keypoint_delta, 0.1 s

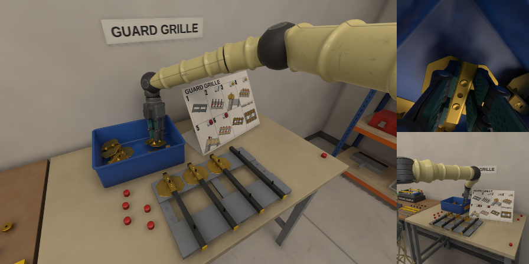R -181 493 654, 2 96 -27, 83 -17 -54, 20. Base. Camera 555, 1 58 81, 100 -1 0

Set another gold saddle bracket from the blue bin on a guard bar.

R489461497517498492485505513 B500500500
